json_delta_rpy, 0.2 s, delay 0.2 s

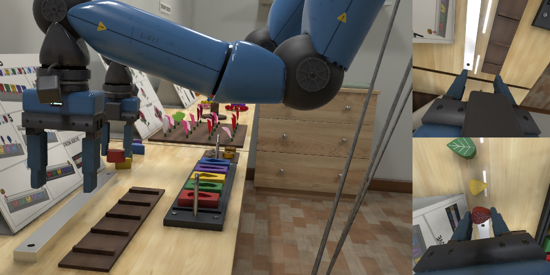R 581 -157 777, 0 0 -100, -100 -8 0, 42. L 521 263 830, 0 0 -100, -100 -3 0, 62. Camera 264 846 1016, 11 -98 -19, -99 -12 5

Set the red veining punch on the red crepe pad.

{"right": {"position": {"x": -24.4, "y": 21.4, "z": 2.5}, "rotation": {"roll": 0.0, "pitch": -0.4, "yaw": -0.8}, "grip": 0.41}}
